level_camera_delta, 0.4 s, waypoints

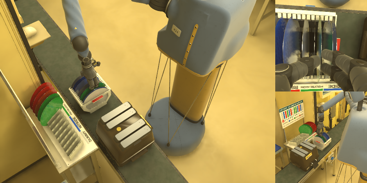R -262 1579 1083, 5 100 -7, 58 -9 -81, 0, tips 0 -12 176, 15 9 178, -15 9 178. Base. Camera 1811, 1 84 55, 100 -2 0

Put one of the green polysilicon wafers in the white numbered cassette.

R499499500500500500507t500497500i500505500m500505500 B500500500
